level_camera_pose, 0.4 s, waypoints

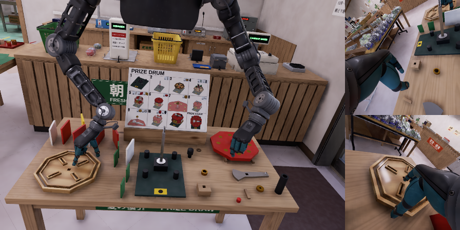R -309 687 811, -2 100 -9, -71 -7 -70, 66, tips 15 -9 124, 15 100 126, 6 44 74, -10 40 66. L 313 542 754, 0 100 0, 72 0 69, 17, tips 15 -24 124, 15 -70 125, 6 -43 74, -10 -41 66. Base. Camera 1516, 5 47 88, 99 -10 0
R423672453498600491429493430066t500500500i500500500m500500500r500500500 L578636438500600500572500569017t500500500i500500500m500500500r500500500 B500500500

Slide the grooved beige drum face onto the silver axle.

R423674453498600491429493430064t500504500i500500499m500500499
